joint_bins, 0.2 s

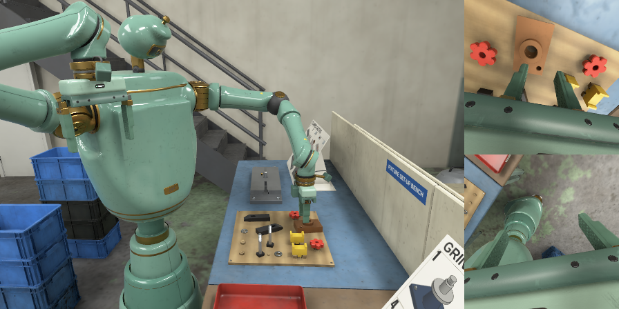R joints 141 65 -106 122 -105 129 -168, 328 -292 451, 0 0 -100, 0 -100 0, 110. L joints 87 47 -116 87 105 -68 104, 475 304 67, 0 -1 -100, 68 -73 0, 42. Torso joints 402. Base. Camera 925 -584 588, -63 73 -28, 76 64 -4

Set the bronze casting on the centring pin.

128 128 128 128 128 128 128 255 128 129 128 127 128 128 126 98 128 128 128 128
